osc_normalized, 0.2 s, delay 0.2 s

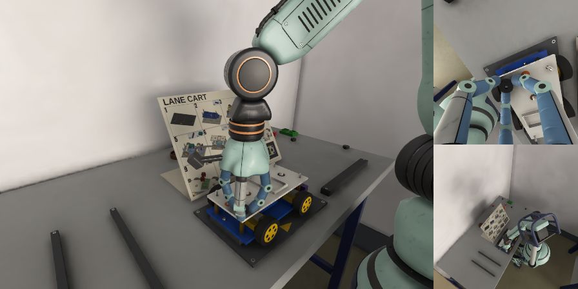R 213 227 90, 0 0 -100, 59 -81 0, 23, tips 0 -19 147, 17 10 147, -17 10 147. Base. Camera -20 488 360, 71 -60 -37, -64 -77 0

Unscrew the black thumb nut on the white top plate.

[0.000, -0.001, -0.002, 0.000, -0.001, 0.114, 0.94, 0.000, 0.097, -0.065, -0.158, -0.093, -0.102, 0.169, -0.101, -0.109, 0.000, 0.000, 0.000]
